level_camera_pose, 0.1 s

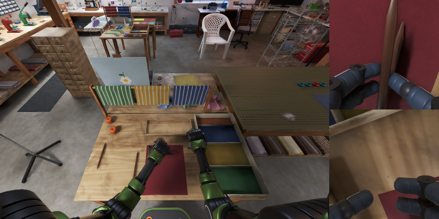R 188 865 444, -1 100 0, -23 0 -97, 22, tips 0 -20 130, 12 19 131, -12 19 131. L -27 891 387, 0 100 0, -10 0 100, 7, tips 0 13 145, 12 -11 147, -12 -12 146. Base. Head 0 48. Camera 941, 0 74 67, 100 0 0
R547716361499600500477500403022t500500500i500500500m500500500 L493723347500600500490500600007t500500500i500500500m500500500 B500500500 E500500

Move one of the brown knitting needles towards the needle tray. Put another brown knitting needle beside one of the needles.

Ri500499500 L499725346500600501500499600000t500493497i500506498m500504498 E499500
